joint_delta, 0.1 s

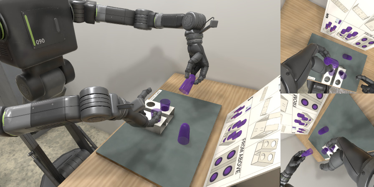R joints 52 29 -49 79 -88 59 -73, 558 -13 1022, 0 100 0, 34 0 -94, 71, tips 15 4 124, 24 90 126, 6 90 125, -10 40 66, -21 39 60. L joints 77 36 -69 62 87 -75 78, 616 196 1032, -14 -75 -64, -60 -45 66, 27, tips 15 -25 124, 24 -66 126, 6 -67 125, -10 -42 56, -22 -41 51. Torso joints 369. Base. Camera 789 -456 1359, -46 73 -52, 85 52 -3

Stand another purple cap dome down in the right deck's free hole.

R502493496500494496507501t500500500i500500500m500500501r500500500l500500500 L438522549538578531553485t501483495i499509498m500509497r500500500l500500500 B500500500
